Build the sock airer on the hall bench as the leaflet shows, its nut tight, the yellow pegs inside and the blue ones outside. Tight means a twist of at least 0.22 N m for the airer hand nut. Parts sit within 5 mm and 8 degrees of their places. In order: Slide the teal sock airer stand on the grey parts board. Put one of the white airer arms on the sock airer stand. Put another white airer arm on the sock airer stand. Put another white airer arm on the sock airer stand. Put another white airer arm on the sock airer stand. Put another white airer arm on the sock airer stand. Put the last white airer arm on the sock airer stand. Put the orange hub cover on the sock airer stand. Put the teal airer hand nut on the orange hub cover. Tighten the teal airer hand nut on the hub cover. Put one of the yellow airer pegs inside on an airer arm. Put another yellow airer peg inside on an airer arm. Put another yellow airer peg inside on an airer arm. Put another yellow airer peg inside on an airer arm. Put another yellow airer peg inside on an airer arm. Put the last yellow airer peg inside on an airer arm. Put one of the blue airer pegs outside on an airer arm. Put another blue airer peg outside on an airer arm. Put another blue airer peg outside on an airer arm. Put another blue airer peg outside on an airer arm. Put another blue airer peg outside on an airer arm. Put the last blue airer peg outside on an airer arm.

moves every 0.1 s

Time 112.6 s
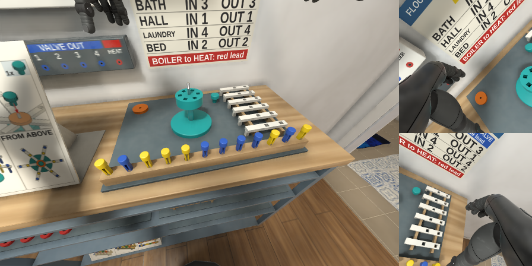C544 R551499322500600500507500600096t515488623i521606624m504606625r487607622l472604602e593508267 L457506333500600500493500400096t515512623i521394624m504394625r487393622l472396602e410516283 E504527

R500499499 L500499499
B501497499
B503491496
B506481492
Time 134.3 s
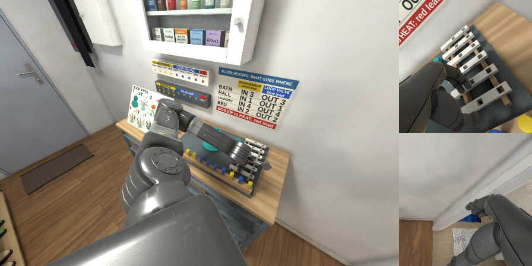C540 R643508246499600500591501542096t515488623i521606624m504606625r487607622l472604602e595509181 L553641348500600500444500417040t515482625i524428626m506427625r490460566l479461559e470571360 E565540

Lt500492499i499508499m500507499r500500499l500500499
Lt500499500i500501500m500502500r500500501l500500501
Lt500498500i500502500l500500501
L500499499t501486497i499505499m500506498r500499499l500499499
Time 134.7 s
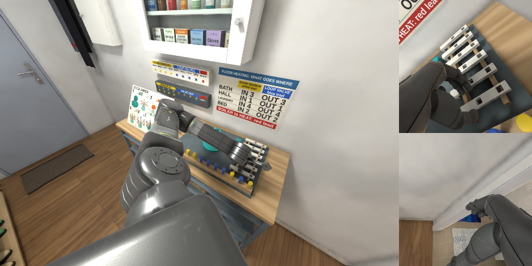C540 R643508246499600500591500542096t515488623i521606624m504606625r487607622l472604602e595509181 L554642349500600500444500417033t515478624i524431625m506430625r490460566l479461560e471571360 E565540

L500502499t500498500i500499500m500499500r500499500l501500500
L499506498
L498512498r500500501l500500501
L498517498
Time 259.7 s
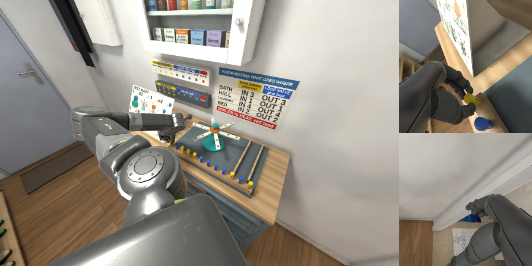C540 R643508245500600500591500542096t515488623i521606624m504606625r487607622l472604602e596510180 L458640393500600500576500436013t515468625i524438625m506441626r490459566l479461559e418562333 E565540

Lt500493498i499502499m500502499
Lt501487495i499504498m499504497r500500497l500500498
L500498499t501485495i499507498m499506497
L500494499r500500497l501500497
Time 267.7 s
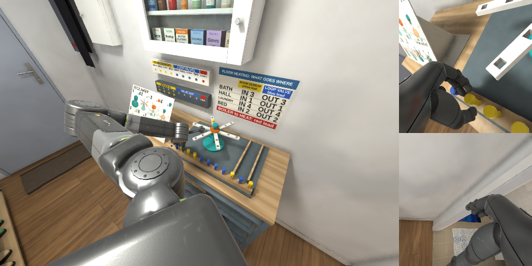C540 R643508245500600500591500542096t515488623i521606624m504606625r487607622l472604602e596510181 L476639381500600500534500406025t515474624i524434626m506433625r490460566l479461560e417557332 E565540

Lt500497500i500506500m500505500
Lt500497500i500506500m500505500
Lt500497500i500506500m500505500
Lt500497500i500506499m500505500
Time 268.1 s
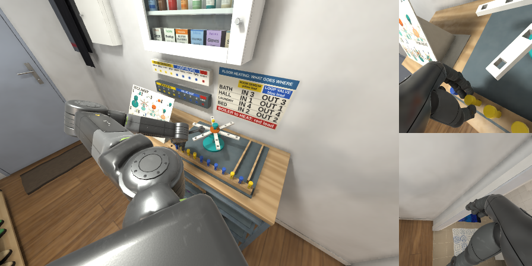C540 R643508245500600500591500542096t515488623i521606624m504606625r487607622l472604602e596510181 L476639381500600500533500406016t515471624i524441626m506439625r490460566l479461560e417557332 E565540

Lt500497500i500506499m500505500
Lt500501500i500501499m500505500
L501494499m500505500
L501486500i499500500m500505500
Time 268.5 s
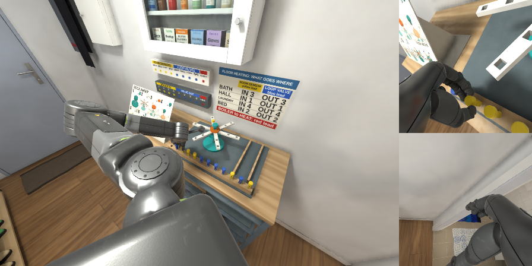C540 R643508245500600500591500542096t515488623i521606624m504606625r487607622l472604602e596510181 L476638381500600500533500406014t515472624i524442625m506444626r490460566l479461560e417557331 E565540

L502468501t500498500i499500500m500501500
L505452504t500493499i499502500m500501499r500500499l500500499e493499491
L515440515500499500500t501491498i499503499m500501498r500500497l500500497e502501503
L526438528500498501500t501491498m500503498l501500497e515502521
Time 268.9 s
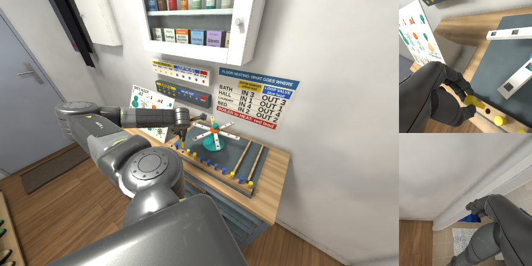C540 R643508245500600500591500542096t515488623i521606624m504606625r487607622l472604602e596510181 L479621385500600500534500406012t515470624i523442626m506444625r490460564l479461558e415557329 E565540

L539448543500497501500t501491498i499505498m500504498r500500497e534503540
L548462552500496500500t501490498i499506498m500505498r500500497l501499497
L551479555500496500500t501489497
L548490552500496500500t500491497r500500497
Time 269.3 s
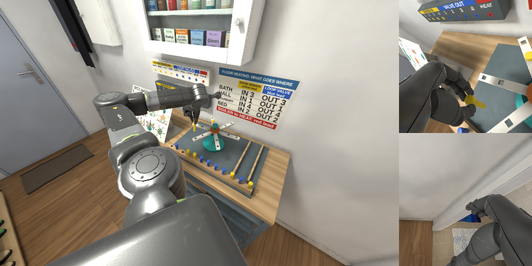C540 R643508246500600500591500542096t515488623i521606624m504606625r487607622l472604602e596510180 L496608404500600499539499408011t515469624i523442625m507444625r490460561l479460555e431557345 E565540

L537497539t501490497r500500497l500500498
L525499526501498500500t501489497i499507498m499506497l500500498
L512499513t501487497r500499497l500500498
Ll500499498
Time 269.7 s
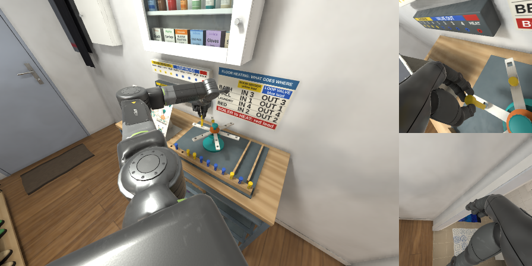C540 R643508245499600500591501542096t515488623i521606624m504606625r487607622l472604602e596510180 L505608414500600499541499409010t515469624i524442626m506445625r490460558l479460553e445556354 E565540

Lt501490497
Lt500492498i499506498m500504498r499499499
Ll500499499
Lr500498499
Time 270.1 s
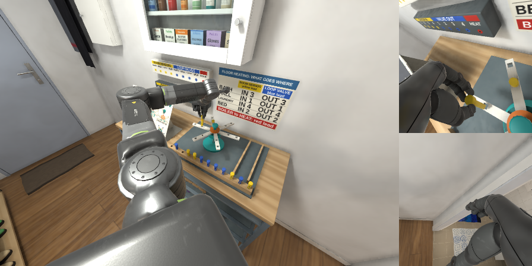C540 R643508245499600500591500542096t515488623i521606624m504606625r487607622l472604602e596510180 L505608414500600500541500409011t515469624i524442626m506445625r490459556l478459551e445556354 E565540

Li499505498
L499498498501499499500
L498498498502498498500
L497499498502497496500
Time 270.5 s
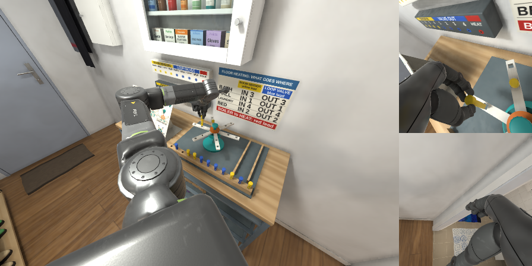C540 R643508245499600500591501542096t515488623i521606624m504606625r487607622l472604602e596510180 L505608414502600501542500409011t515469624i524442625m506445625r490457556l478458551e444556354 E565540

L497502498502497496500
L498503498502497496500
L499504499
L500505499
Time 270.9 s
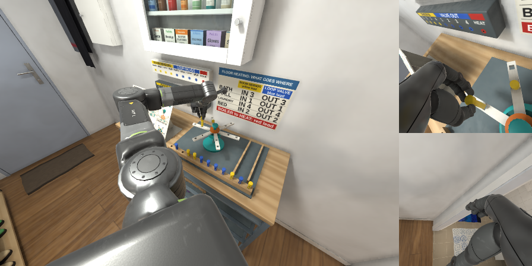C540 R643508245499600500591500542096t515488623i521606624m504606625r487607622l472604602e596510180 L505609414506600503545500411011t515469624i524442625m506445625r490457556l478458551e443556353 E565540

L500506499
L500504499
L500502499
hold
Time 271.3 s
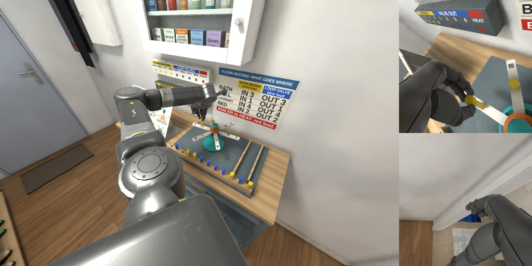C540 R643508245499600500591501542096t515488623i521606624m504606625r487607622l472604602e596510180 L505611414506600503545500411011t515469624i524442625m506445625r490457556l478458551e443556353 E565540

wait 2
L499501499
L499505499
L499513499
L500520499
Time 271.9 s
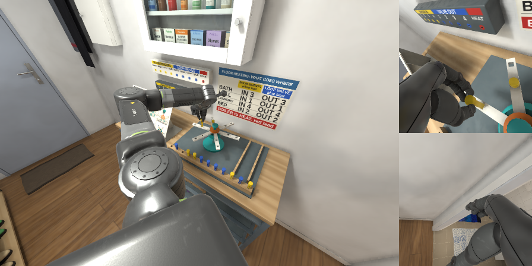C540 R643508245499600500591500542096t515488623i521606624m504606625r487607622l472604602e596510180 L505614414506600503545500411011t515469624i524442625m506445625r490457556l478458551e443556353 E565540

L500524498
L500524498t501493498i499504498m500502499
L500518498t500498500i500501500m500501500
L500511499t500501500i500499500m500499500
